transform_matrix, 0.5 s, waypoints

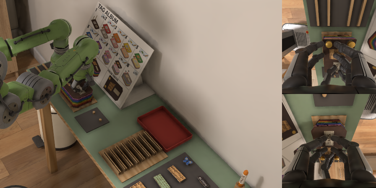R 495 127 81, -2 26 -97, -100 -7 0, 8, tips 18 -12 147, 18 12 146, -18 12 147, -18 -12 147. L 459 204 76, 0 0 -100, 100 5 0, 24, tips 19 19 146, 18 -20 146, -18 -20 147, -18 20 146. Base. Camera -11 -1001 1239, 43 58 -70, 84 -53 8
right matrix: 0.070 -0.997 -0.016 0.495 -0.964 -0.072 0.256 0.127 -0.257 -0.002 -0.966 0.081; gripper: 0.008; thumb: 0.018 -0.012 0.147; index: 0.018 0.012 0.146; middle: -0.018 0.012 0.147; ring: -0.018 -0.012 0.147
left matrix: -0.053 0.999 -0.001 0.459 0.999 0.053 -0.001 0.204 -0.001 -0.001 -1.000 0.076; gripper: 0.024; thumb: 0.019 0.019 0.146; index: 0.018 -0.020 0.146; middle: -0.018 -0.020 0.147; ring: -0.018 0.020 0.146
base: 0.000 0.000 0.000

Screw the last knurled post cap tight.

right matrix: 0.069 -0.997 -0.020 0.493 -0.963 -0.072 0.259 0.126 -0.259 0.001 -0.966 0.075; gripper: 0.017; index: 0.018 0.022 0.150
left matrix: -0.265 0.964 0.003 0.463 0.964 0.265 0.002 0.204 0.001 0.003 -1.000 0.075; thumb: 0.019 0.020 0.146; index: 0.018 -0.020 0.147; middle: -0.018 -0.020 0.146
